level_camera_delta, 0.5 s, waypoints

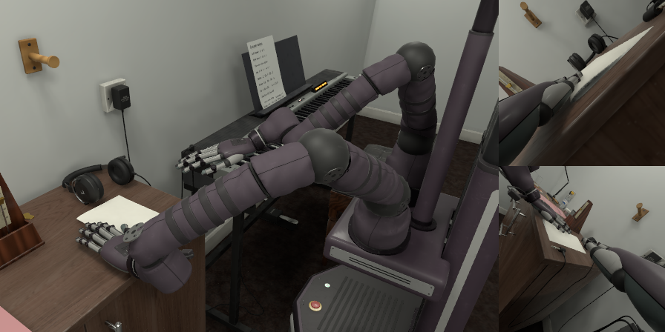R -54 605 971, -36 93 -3, -89 -35 -29, 32, tips 61 118 83, 27 159 110, 4 171 116, -18 161 111, -41 133 100. L -274 692 703, -40 88 26, 63 47 -62, 32, tips 61 -118 84, 27 -158 111, 4 -170 116, -18 -161 111, -41 -136 96. Camera 1409, 3 49 87, 100 -5 0

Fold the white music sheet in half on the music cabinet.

R500500500500500500499t500500500i500499500m500500500r500500500l499502497 L573442461503500490499t500500500i500500499r500500500l500500501
